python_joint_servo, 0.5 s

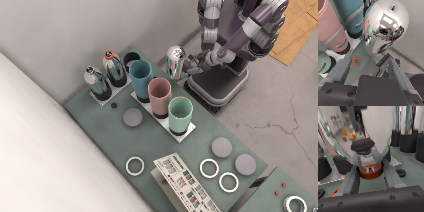R joints -41 50 67 74 52 -94 -172, 453 -85 96, 98 -20 -5, -20 -98 2, 50. L joints -7 10 0 122 59 40 -103, 433 22 357, 27 -58 -77, -91 -42 0, 83. Torso joints 585. Base. Camera 1006 414 1574, -22 -27 -94, -71 70 -4
right.servo_j([-0.708, 0.875, 1.175, 1.285, 0.913, -1.641, -3.006])
right.gripper.move(0.050)
left.servo_j([-0.117, 0.183, 0.003, 2.135, 1.025, 0.695, -1.797])
left.gripper.move(0.083)
torso.move(0.585)
base.move(0.000, 0.000, 0.000)

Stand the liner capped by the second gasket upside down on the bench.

right.servo_j([-0.709, 0.849, 1.176, 1.310, 0.914, -1.644, -3.005])
right.gripper.move(0.040)
left.servo_j([-0.117, 0.173, -0.002, 2.126, 1.002, 0.707, -1.766])
torso.move(0.544)
